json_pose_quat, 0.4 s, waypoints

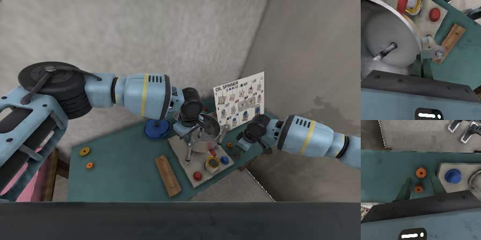R 456 -315 54, 0 1 -100, -68 74 0, 47. L 440 -31 186, 0 0 -100, -63 78 -1, 3. Base. Camera 145 0 634, 67 0 -74, 0 -100 0
{"right": {"position": [0.456, -0.315, 0.054], "rotation": [0.002, -0.363, 0.932, 0.003], "gripper": 0.047}, "left": {"position": [0.440, -0.031, 0.186], "rotation": [0.001, -0.335, 0.942, -0.003], "gripper": 0.003}, "base": [0.000, 0.000, 0.000]}

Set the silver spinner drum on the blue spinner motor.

{"right": {"position": [0.457, -0.315, 0.055]}, "left": {"position": [0.441, -0.031, 0.183], "gripper": 0.018}}
